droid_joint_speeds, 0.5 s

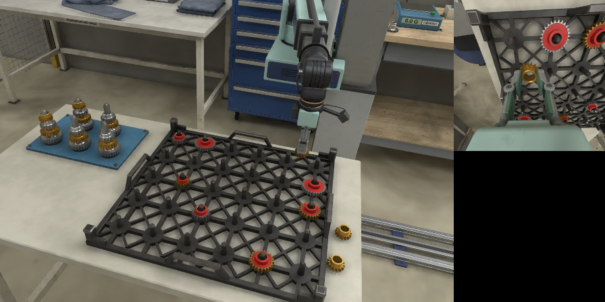R joints -99 90 64 64 0 -89 99, -44 582 114, -1 0 -100, 0 100 0, 28. Torso joints 655. Base. Camera -51 1482 736, 20 -77 -60, -96 -28 4

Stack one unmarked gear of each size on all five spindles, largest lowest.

[0.40, 0.05, 0.017, 0.017, 0.00, -0.05, -0.40, 0.83, 0.000, 0.000, 0.000, 0.000]
